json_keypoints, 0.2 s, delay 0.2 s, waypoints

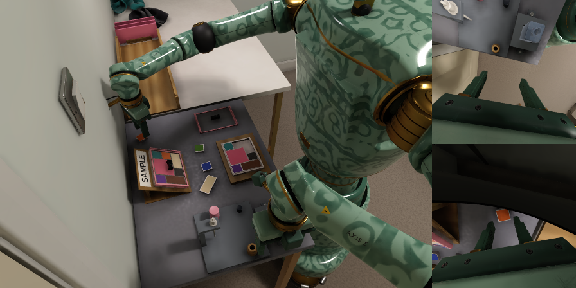R 633 -219 40, 0 0 -100, 41 -91 0, 41. L 381 300 132, 0 0 -100, -100 1 0, 70. Base. Camera 547 514 746, -14 -64 -76, -96 27 -5
{"right": {"points": [633.7, -219.4, 160.4, 620.7, -191.3, 40.5, 646.0, -247.0, 40.3]}, "left": {"points": [380.7, 300.1, 252.1, 335.9, 300.6, 132.0, 426.1, 300.0, 132.2]}, "base": [0.0, 0.0, 0.000]}

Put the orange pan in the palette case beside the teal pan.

{"right": {"points": [634.9, -218.3, 146.3, 621.8, -190.4, 26.4, 647.8, -245.8, 26.3]}, "left": {"points": [381.1, 300.0, 251.6, 335.6, 299.8, 131.8, 425.7, 299.7, 131.4]}, "base": [0.3, -0.2, 0.001]}
